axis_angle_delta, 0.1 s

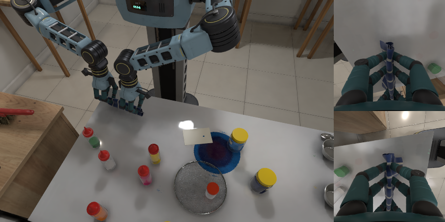R 405 -112 68, 10 -1 -99, -99 12 -10, 0, tips 19 -8 130, 19 8 129, -19 8 129, -19 -8 129. L 424 11 68, 9 -3 -100, 97 -22 10, 0, tips 19 8 130, 19 -8 130, -19 -8 130, -19 9 130. Base. Camera 867 312 735, -56 -20 -80, -29 96 -4

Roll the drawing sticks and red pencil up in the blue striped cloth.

right position: 1.5 -0.1 0.4; rotation: -0.03 -1.00 0.00 3.5; gripper: 0.0; thumb: 0.0 0.5 -0.2; index: 0.0 -0.6 -0.3; middle: 0.0 -0.6 -0.3; ring: 0.0 0.6 -0.3
left position: 1.5 -0.1 0.4; rotation: -0.17 -0.99 0.00 3.4; thumb: 0.0 -0.4 -0.1; index: 0.0 0.8 -0.3; middle: 0.0 0.7 -0.3; ring: 0.0 -0.8 -0.3
base: 0.0 0.0 0.0
